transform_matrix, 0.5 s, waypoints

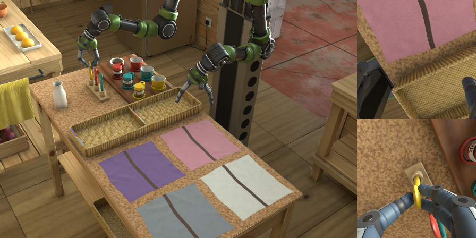R 595 -275 132, 0 0 -100, -92 38 0, 3, tips 0 -10 145, 12 10 146, -12 10 146. L 338 222 126, 5 -1 -100, 86 -51 5, 126, tips 0 75 145, 12 -74 147, -12 -74 147. Base. Camera 1288 1381 1183, -47 -63 -61, -82 58 3
right matrix: -0.382 -0.924 0.002 0.595 -0.924 0.382 0.000 -0.275 -0.001 -0.002 -1.000 0.132; gripper: 0.003; thumb: 0.000 -0.010 0.145; index: 0.012 0.010 0.146; middle: -0.012 0.010 0.146
left matrix: 0.505 0.861 0.053 0.338 0.863 -0.505 -0.010 0.222 0.018 0.051 -0.999 0.126; gripper: 0.126; thumb: 0.000 0.075 0.145; index: 0.012 -0.074 0.147; middle: -0.012 -0.074 0.147
base: 0.000 0.000 0.000

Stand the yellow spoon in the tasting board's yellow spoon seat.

right matrix: -0.382 -0.924 0.002 0.594 -0.924 0.382 0.000 -0.275 -0.001 -0.002 -1.000 0.149; gripper: 0.000; thumb: 0.000 -0.002 0.142; index: 0.012 0.004 0.144; middle: -0.012 0.006 0.145
left matrix: 0.505 0.861 0.053 0.338 0.863 -0.505 -0.011 0.222 0.018 0.051 -0.999 0.126
